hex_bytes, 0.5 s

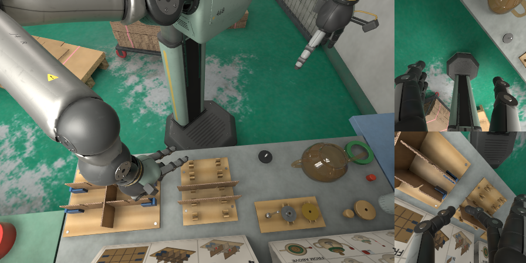R -120 527 138, 13 99 11, 66 -17 73, 17, tips 0 -18 145, 23 101 131, 0 16 146, -23 100 132. L 345 404 500, 0 100 0, -71 0 -70, 126, tips 0 76 145, 23 -74 147, 0 -74 147, -23 -74 147. Base. Camera 673, -1 87 49, 100 1 0

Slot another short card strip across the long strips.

564A9788F83E8B23C9DD8800800800800800800800800800800800800800800800800800800000800800800800800800800800800800800800800800800
